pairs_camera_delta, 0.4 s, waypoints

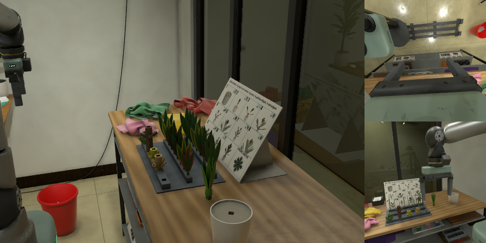R -498 -78 1187, 2 93 37, -29 -35 89, 110. Base. Camera 703, -2 -93 -37

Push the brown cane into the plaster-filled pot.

position x=-1 y=+0 z=+2 rotation rx=-0.2 ry=+0.0 rz=+0.0 | base forward=+0 left=+88 turn_left=+0.0
